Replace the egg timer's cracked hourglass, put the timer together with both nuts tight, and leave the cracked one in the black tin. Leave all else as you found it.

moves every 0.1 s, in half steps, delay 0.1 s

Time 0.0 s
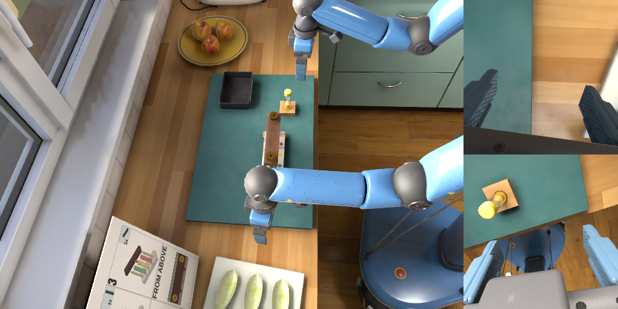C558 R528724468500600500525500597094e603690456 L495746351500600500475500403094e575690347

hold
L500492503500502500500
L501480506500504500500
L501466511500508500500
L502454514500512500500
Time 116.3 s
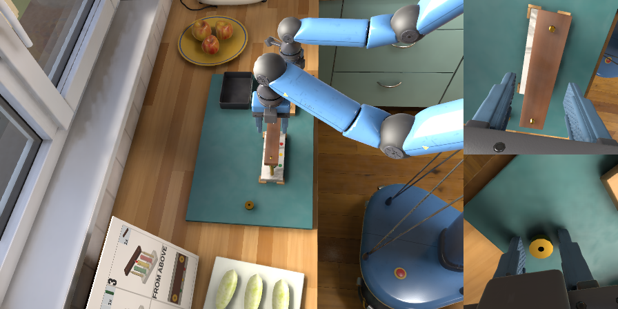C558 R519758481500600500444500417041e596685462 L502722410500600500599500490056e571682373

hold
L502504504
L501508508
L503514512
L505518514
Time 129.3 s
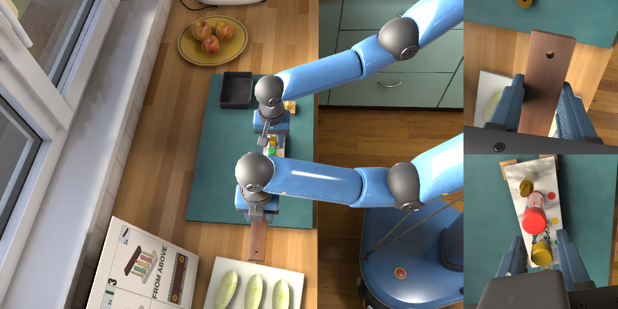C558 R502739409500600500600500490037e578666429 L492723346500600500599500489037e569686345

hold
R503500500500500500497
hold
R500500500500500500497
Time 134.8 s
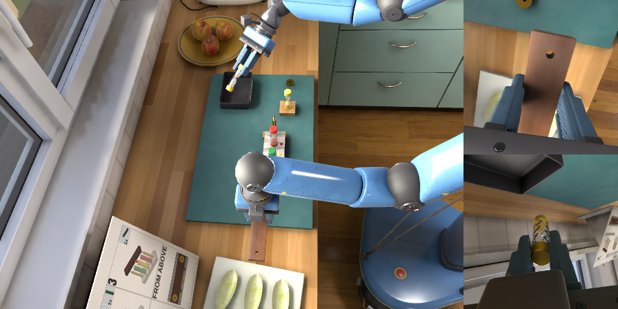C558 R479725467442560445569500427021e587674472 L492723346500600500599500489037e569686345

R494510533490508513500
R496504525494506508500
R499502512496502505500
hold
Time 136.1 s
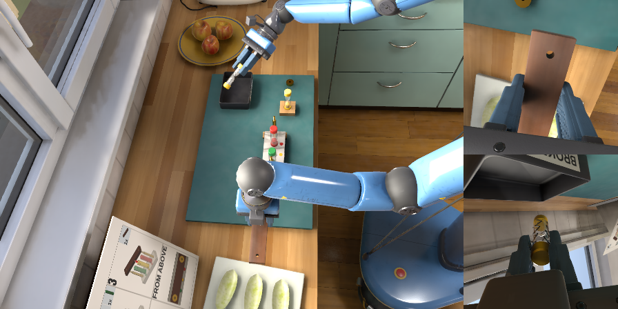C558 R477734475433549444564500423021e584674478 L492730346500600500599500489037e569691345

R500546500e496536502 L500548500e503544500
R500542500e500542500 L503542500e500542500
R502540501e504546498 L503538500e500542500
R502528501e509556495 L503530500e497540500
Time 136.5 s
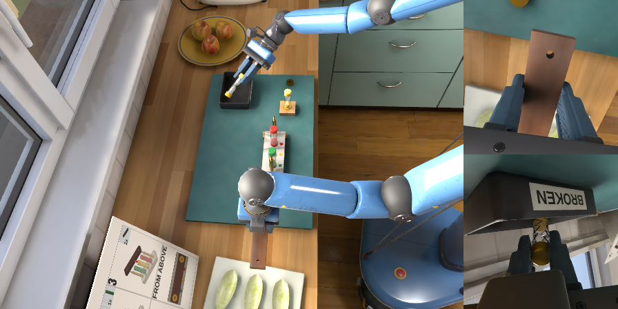C558 R477745475433548444564500423021e583683478 L492741346500600500599500489037e569701345

R500514500 L500514500
hold
hold
hold
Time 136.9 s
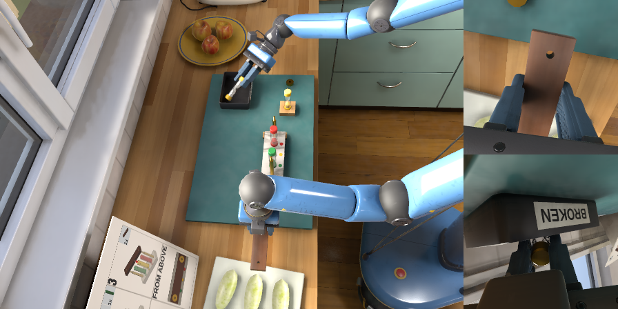C558 R477747475433548444564500423021e584689478 L492743346500600500599500489037e569706345

hold
R502500501500500500510
hold
hold
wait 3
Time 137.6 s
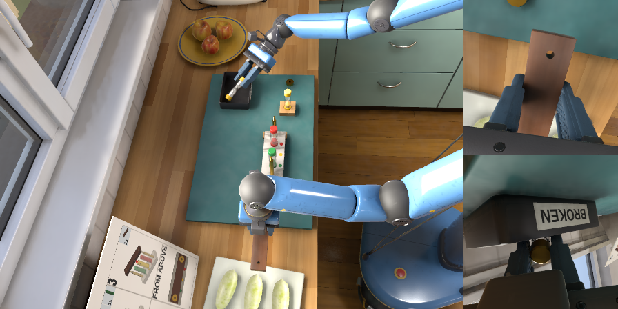C558 R477747475433548444564500423024e584689478 L492744346500600500599500489037e569706345

hold
hold
hold
R501498498 L500498500
R501490498e505502497 L500490500e498492499
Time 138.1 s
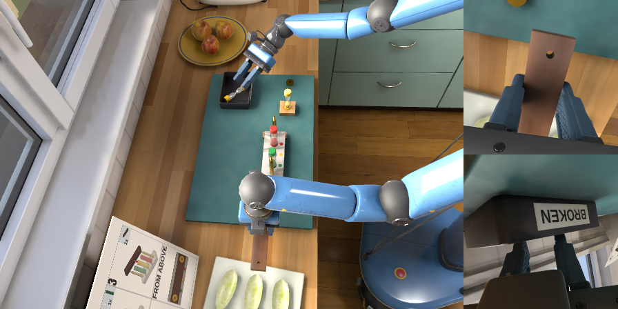C558 R477748475433548444564500423031e584689478 L492744346500600500599500489037e569706345

R501476498e504484498 L500474500e500478500
R500460500e504470498 L501458498e498464499
R500448500e508470496 L503448500e497458500
R503454500e505468497 L503454500e498460499
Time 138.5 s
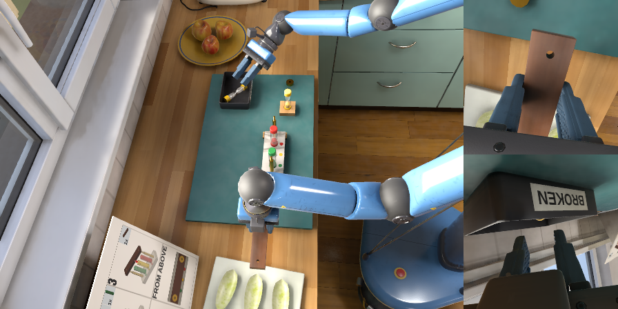C558 R477742475433548444564500423031e585686477 L492738346500600500599500489037e569702345

R503460500e501464498 L502460501e500460500
R500462500e500460500 L500462500e500460500
R500462500e500460500 L500462500e500460500
R500464500e500458500 L500464500e500460500
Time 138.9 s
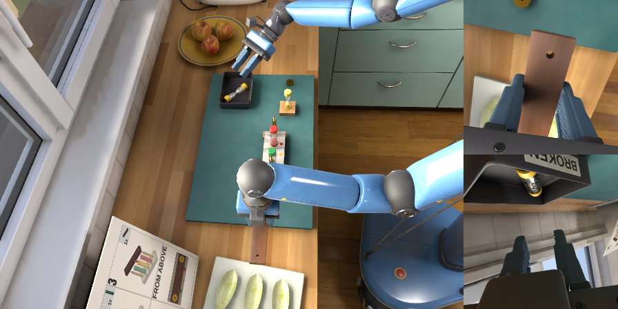C558 R477733475433548444564500423031e585678477 L492729346500600500599500489037e569693345

R500472500e493452502 L500472500e503462500
R500486500
hold
hold
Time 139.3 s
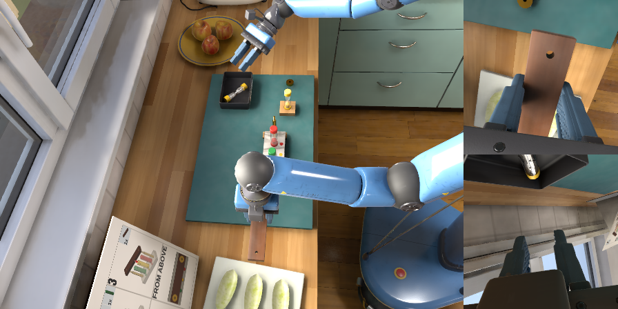C558 R477727475433548444564500423031e584669478 L492723346499600500599500489037e569686345

L500496500
hold
R503498500501500498507
R507498495504500495500
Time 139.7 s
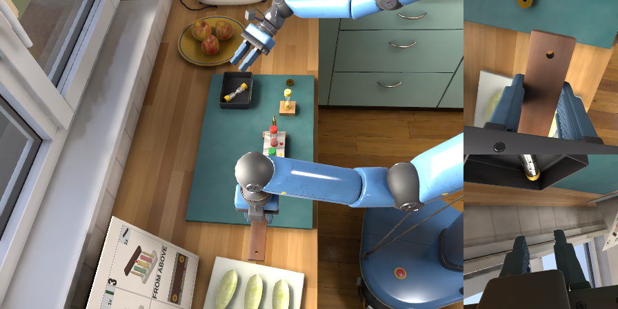C558 R477727475433548444564500423031e584670478 L492723346500600500599500489037e569687345

R513498490506498492500
R520498485510496487500
R526498480515494484500
R530498478518492481500
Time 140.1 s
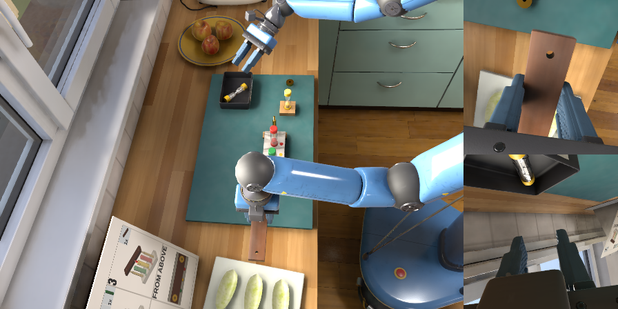C558 R479727473437555445565500424038e588675475 L492723346500600500599500489037e569686345

R534496479519492479500
R536496477519492479500
R536500477519492479500
R534500479520492478500
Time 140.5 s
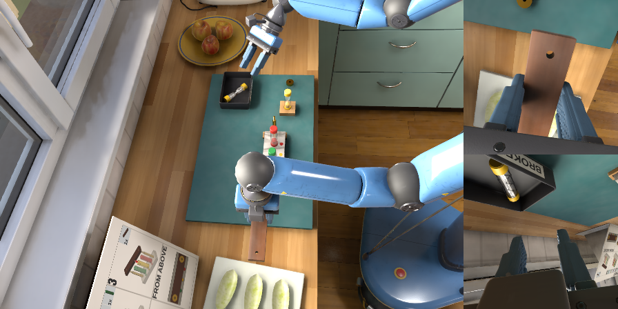C558 R487727469450571451570500428038e591680470 L492723346500600500599500489037e569686345

R536500480522492479500
R536500480520492480500
R539502480522492479500
R540504478522492479500
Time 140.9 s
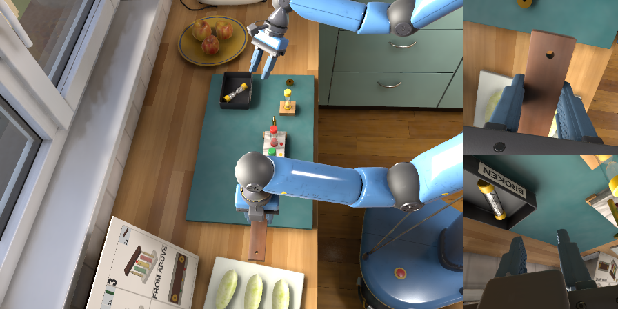C558 R494727465462584460573500432038e592682465 L492723346500600500599500489037e569686345

R540506481522492479500
R540508481522492482500
R539508480522492482500
R539510480523492480500
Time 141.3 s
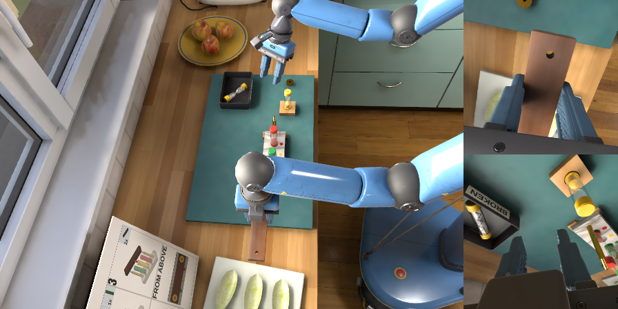C558 R504728460479595475578500437038e593684459 L492723346500600500599500489037e569686345

R538510481522492482500
R535510481521492483500
R530508485520494485500
R524504488516496490500
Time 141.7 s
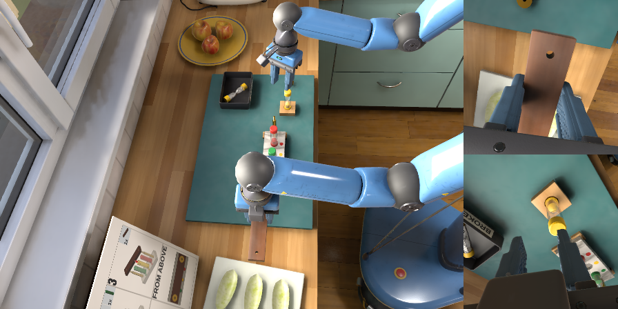C558 R512730456494599491581500442038e594685454 L492723346500600500599500489037e569686345

R517502491511496493500
R509502495
R503502500501500498500
R502500501
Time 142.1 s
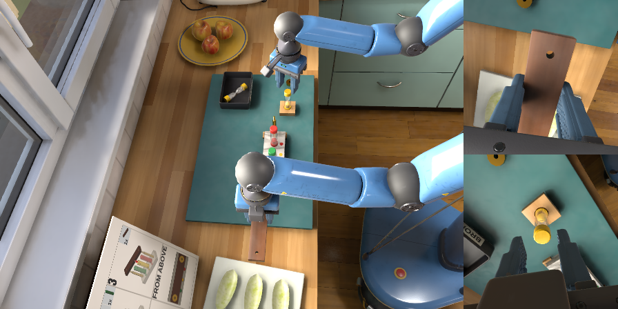C558 R516731454499600500583500444038e595686451 L492723346500600500599500489037e569686345

hold
R501500498
R501506498
R500512500
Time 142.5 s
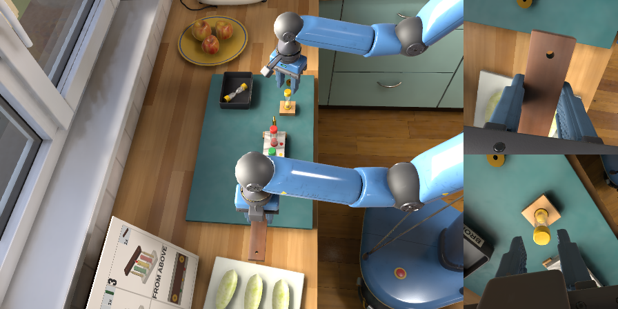C558 R516732454500600500583500444038e595686451 L492723346500600500599500489037e569686345

R500520500
R501526498
R501528498
R503526500
